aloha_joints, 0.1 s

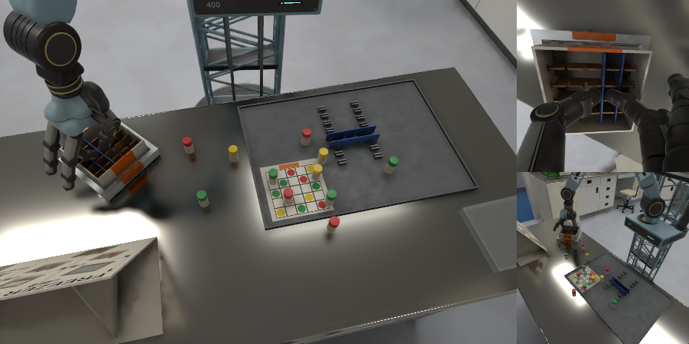R joints 27 30 -6 118 4 26 5, 563 -317 938, 7 -7 -99, 76 -64 10, 5, tips 0 -15 174, 30 100 175, 0 13 178, -30 99 175. Torso joints 530. Camera 1022 31 1583, -51 2 -86, 4 100 0
[0.471, 0.524, -0.100, 2.063, 0.067, 0.458, 0.081, 0.03, 0.000, -0.015, 0.174, 0.030, 0.100, 0.175, 0.000, 0.013, 0.178, -0.030, 0.099, 0.175, 0.530]

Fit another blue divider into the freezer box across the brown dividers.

[0.471, 0.510, -0.102, 2.061, 0.065, 0.474, 0.080, 0.07, 0.000, -0.019, 0.176, 0.030, 0.099, 0.175, 0.000, 0.015, 0.178, -0.030, 0.099, 0.175, 0.530]
